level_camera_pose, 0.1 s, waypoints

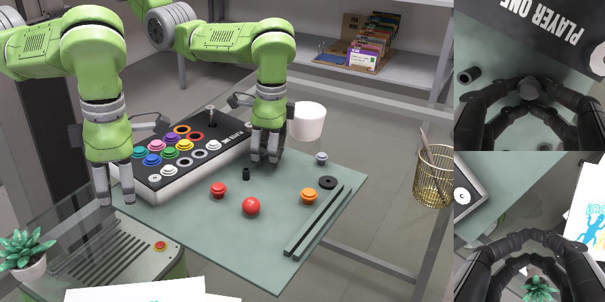R -184 437 541, -3 100 0, 24 1 -97, 0, tips 18 -4 147, 18 6 147, -18 6 146, -18 -5 146. L 77 528 777, 0 100 0, 33 0 94, 16, tips 18 16 146, 18 -16 146, -18 -8 143, -18 8 143. Base. Camera 551, -1 55 84, 100 2 0
R454609385497600500524501403000t500500500i500500500m500500500r500500500 L519632444500600500533500594016t500500500i500500500m500500500r500500500 B500500500

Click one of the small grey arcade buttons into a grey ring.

R454609385497600500522500403000t500510495i500485493m500487494r500513494 L519632444500600500533500594020t500502500i500498500m500493502r500507502
